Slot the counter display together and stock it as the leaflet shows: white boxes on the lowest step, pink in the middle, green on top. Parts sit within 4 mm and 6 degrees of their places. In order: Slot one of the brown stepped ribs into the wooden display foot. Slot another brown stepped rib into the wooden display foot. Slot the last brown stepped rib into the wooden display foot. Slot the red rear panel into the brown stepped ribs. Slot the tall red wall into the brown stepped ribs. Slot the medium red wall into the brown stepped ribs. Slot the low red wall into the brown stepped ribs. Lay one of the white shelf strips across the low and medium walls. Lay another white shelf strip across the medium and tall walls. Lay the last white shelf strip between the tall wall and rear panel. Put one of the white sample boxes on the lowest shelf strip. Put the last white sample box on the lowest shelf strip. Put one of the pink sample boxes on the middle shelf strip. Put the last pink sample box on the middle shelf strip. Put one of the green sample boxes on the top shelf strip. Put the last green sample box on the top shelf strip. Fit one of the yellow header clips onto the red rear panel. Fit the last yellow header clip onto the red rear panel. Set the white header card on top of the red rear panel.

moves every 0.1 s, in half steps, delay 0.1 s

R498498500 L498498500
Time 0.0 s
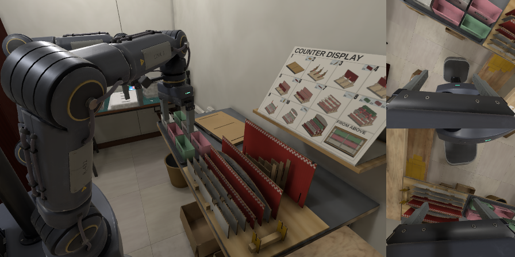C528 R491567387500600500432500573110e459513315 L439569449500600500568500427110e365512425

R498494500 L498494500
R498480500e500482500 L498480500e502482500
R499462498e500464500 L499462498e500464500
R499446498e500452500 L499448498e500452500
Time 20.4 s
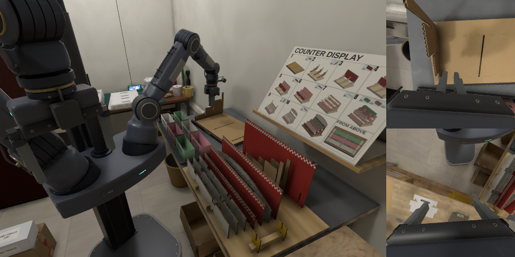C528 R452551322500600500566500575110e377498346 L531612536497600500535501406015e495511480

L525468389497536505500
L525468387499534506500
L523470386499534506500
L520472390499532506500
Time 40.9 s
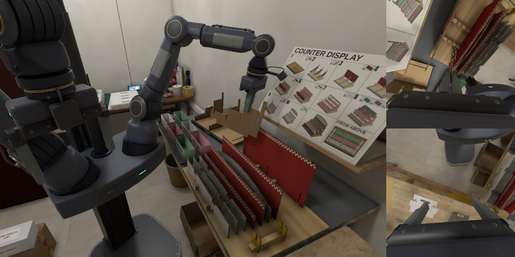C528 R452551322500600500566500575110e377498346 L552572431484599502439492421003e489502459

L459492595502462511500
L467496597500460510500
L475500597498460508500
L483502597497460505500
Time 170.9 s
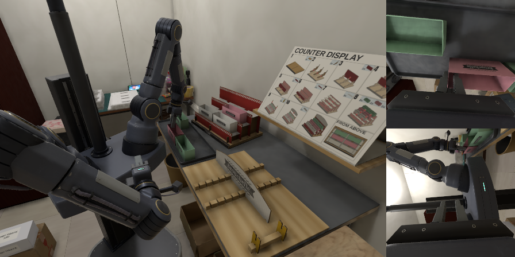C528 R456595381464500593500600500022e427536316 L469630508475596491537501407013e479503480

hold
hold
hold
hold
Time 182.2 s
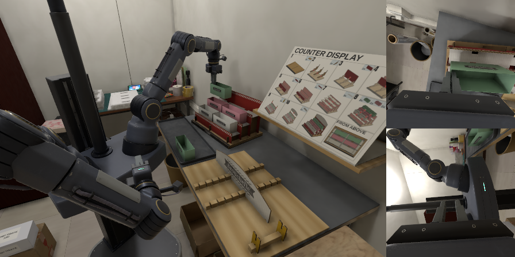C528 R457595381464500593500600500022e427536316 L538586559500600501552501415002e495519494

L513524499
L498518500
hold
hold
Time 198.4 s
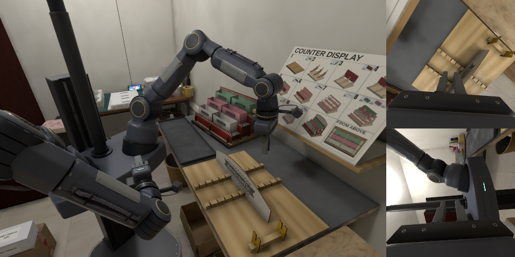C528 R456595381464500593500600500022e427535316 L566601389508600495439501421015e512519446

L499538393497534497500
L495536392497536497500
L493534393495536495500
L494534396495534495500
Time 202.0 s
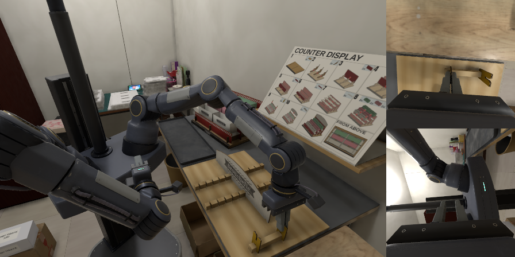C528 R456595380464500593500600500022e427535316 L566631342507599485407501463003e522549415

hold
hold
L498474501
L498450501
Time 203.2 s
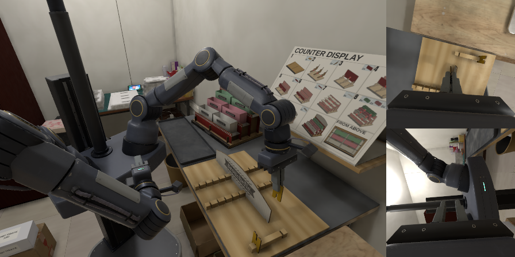C528 R456594381464500593500600500022e427535316 L565606364512598483417500444003e515524439

L502458613499468498500
L500462613498468500500
L499466615498468500500
L497470615500470500500e454466563
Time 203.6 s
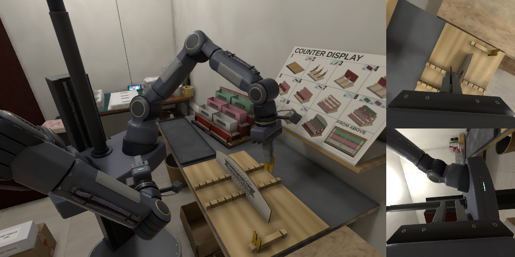C528 R456594381464500593500600500022e427535316 L565598387517597484431500427003e506513454

L496470618500470498500
L496472620500470500500
L496472620502468500500
L496474618501468502500
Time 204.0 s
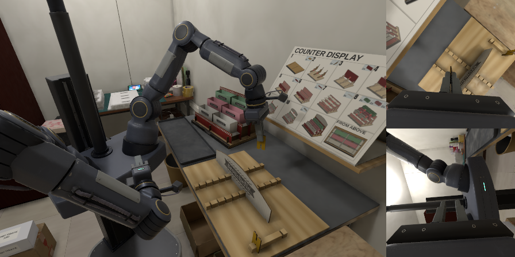C528 R456594381464500593500600500022e427536316 L565592412521597488449500414003e494506466

L496476618503468505500
L496478620503468505500
L496480620502470507500
L496482620502470507500
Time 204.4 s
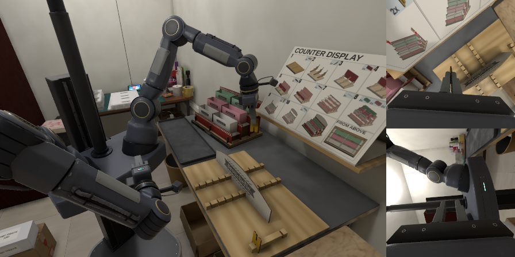C528 R456594381464500593500600500022e427536316 L564588436520598494470500405003e485502471

L495484622502470509500
L490486619502472509500
L489486623502474509500
L490486619502474509500
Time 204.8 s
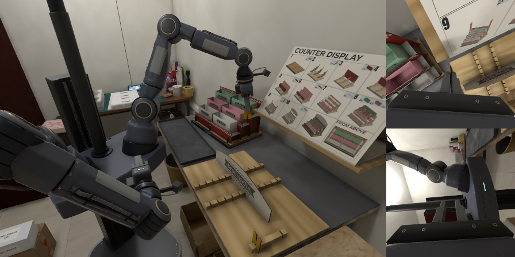C528 R456595381464500593500600500022e427536316 L563585461515599498490500400003e481501473

L488488618502476509500
L486488618501476506500
L482488617501478502500
L480486619502478500500
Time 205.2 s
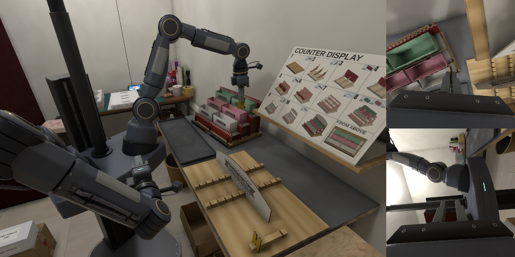C528 R456595381464500593500600500022e427536316 L561583486509600501507500400003e481501475

L480484619500480500500
L480484617500480500500
L480484617500480498500
L479484614500480498500
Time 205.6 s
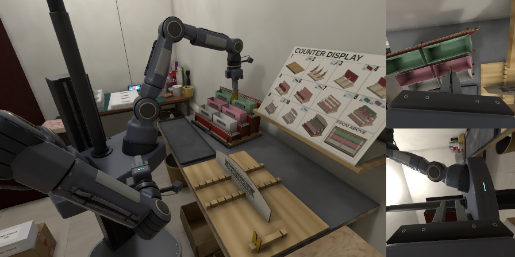C528 R456595381464500593500600500022e427536316 L557580510509600502522500402003e483503477

L477484616501480496500
L478484620503480497500e518524535
L478484620503480497500
L478486618503480495500
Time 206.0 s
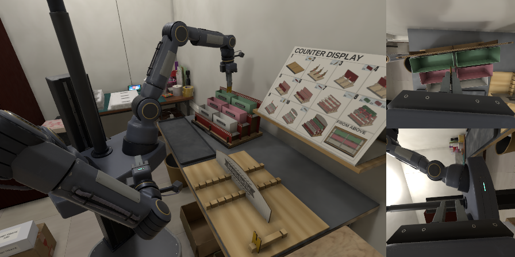C528 R456594381464500593500600500022e427536316 L553577534510599504535500406003e487508484

L477486616503482495500
L475488611503482495500
L480490600503484495500
L483494587503488495500
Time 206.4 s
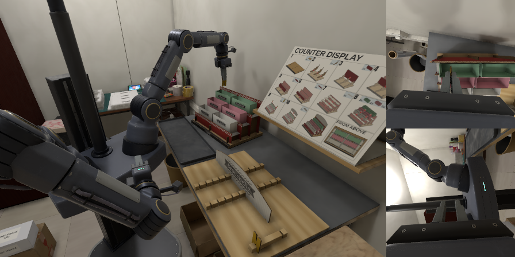C528 R456595381464500593500600500022e427536316 L549575558513599508548500412003e492517494

L489508553503492497500
L494520525
L497516505
hold
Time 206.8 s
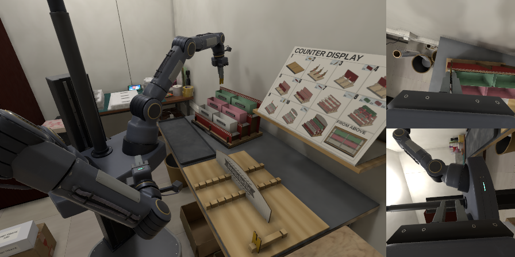C528 R456595381464500593500600500022e427536316 L548577567514599509552501414003e493521499

L496498499
hold
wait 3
L497498497
hold
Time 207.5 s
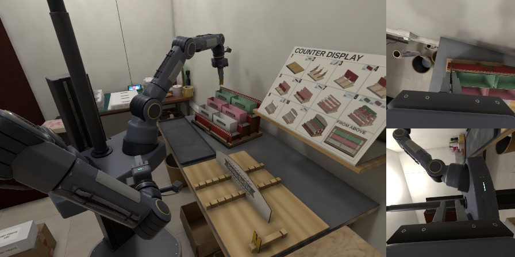C528 R456595381464500593500600500022e427536316 L548577567514599509552501414003e493521499

hold
hold
L498508501
L497516503
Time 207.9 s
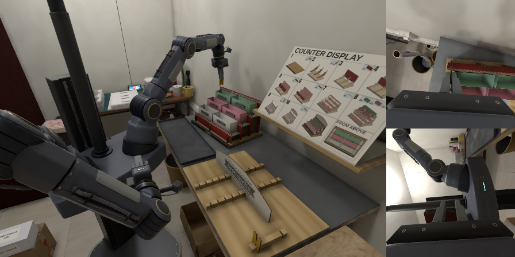C528 R456594381464500593500600500022e427536316 L548578567514598510552501414003e493521498

L498520501
L498520501
L496522499
L496524499
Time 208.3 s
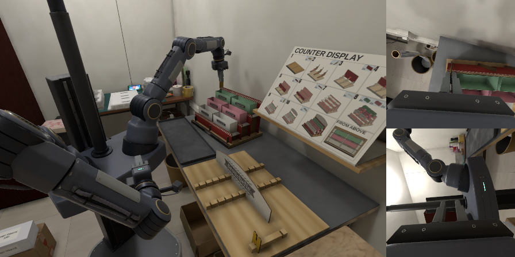C528 R456595381464500593500600500022e427536316 L548583567514599509552501414003e493521499

L496520499
L496518499
L496514499
L496512499
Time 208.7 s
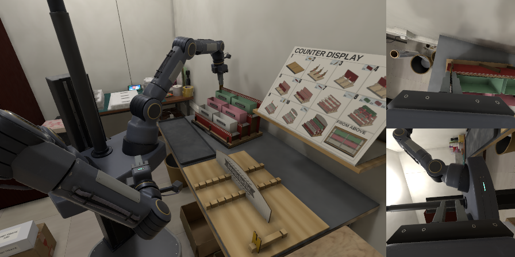C528 R456595381464500593500600500022e427536316 L548587567514599509552501414003e493521499

hold
L496502501
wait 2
L498498500
hold
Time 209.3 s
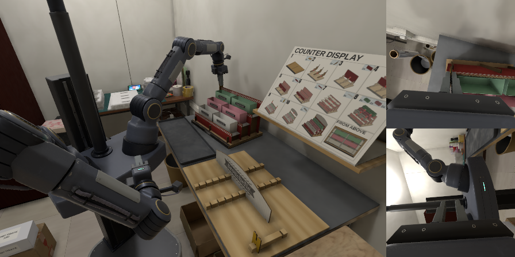C528 R456595381464500593500600500022e427536316 L548588567515598510552501414003e493521499

hold
L496498501
L496498501500500498514
L496498501500500500512
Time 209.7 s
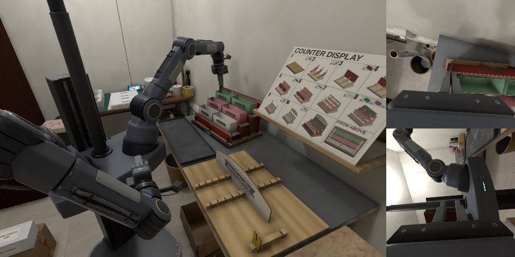C528 R456595381464500593500600500022e427536316 L548588567515598510552501414003e493521499

L496498499500500500500
hold
hold
hold
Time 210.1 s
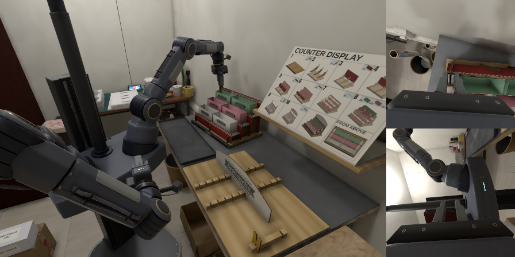C528 R456594381464500593500600500022e427536316 L547588567515598509552501414015e493521499

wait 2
L496478499
L497462497
L499458487500502502500
L502470467497506503500
L509476436497510503500
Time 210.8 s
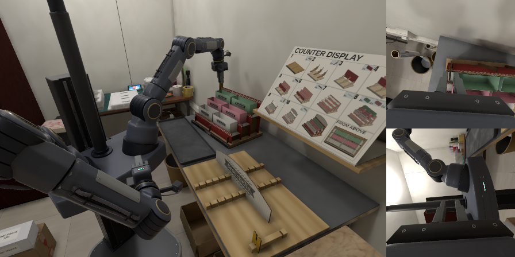C528 R456594381464500593500600500022e427536316 L548582566514599509551501414015e493519497

L509482410497516505500
L512484390496520507500
L513488386496522507500
L513490384496522507500
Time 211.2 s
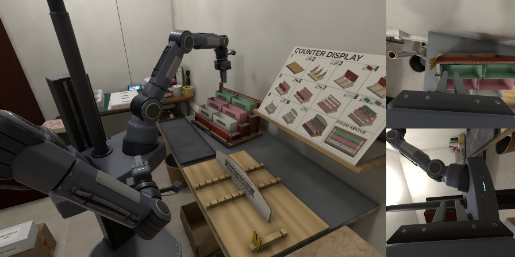C528 R456595380464500593500600500022e427536316 L551578547511599506541501409015e489510487

L509494385496522509500
L506498388498522510500
L507500386498524508500
L505500386497526505500
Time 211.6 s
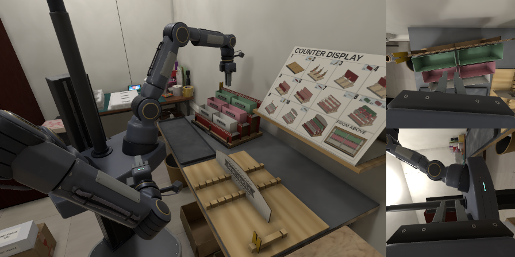C528 R456595381464500593500600500022e427536316 L553578524505600503526501403015e485505479

L505502384497526505500
L501506383499526506500
L501508383499526506500
L499508385499526506500
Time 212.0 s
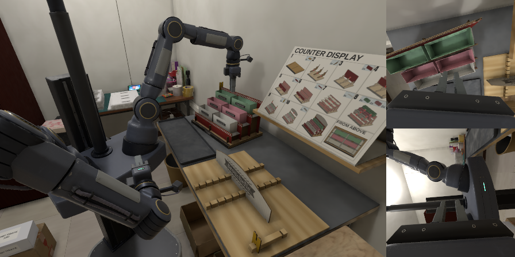C528 R456595381464500593500600500022e427536316 L555579500502600501507501400015e481501475

L499510385499528504500
L498514387499530504500
L496516386500530502500
L496520386500530500500
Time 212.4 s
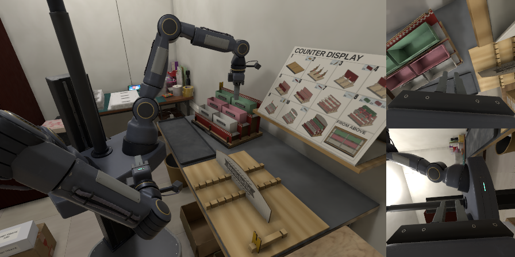C528 R456595381464500593500600500022e427536316 L555582476498600501487501401015e481501473

L494522386500532500500
L490526387498532500500
L485528381499532498500
L483528383499532498500
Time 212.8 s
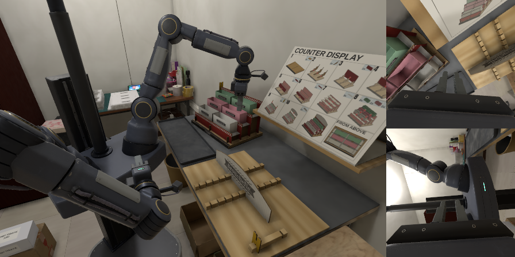C528 R456595381464500593500600500022e427536316 L554587452499600501465501406015e484502471

L484528387499532498500
L485528390497530497500e536514486
L485530392497530495500
L485530390495528495500
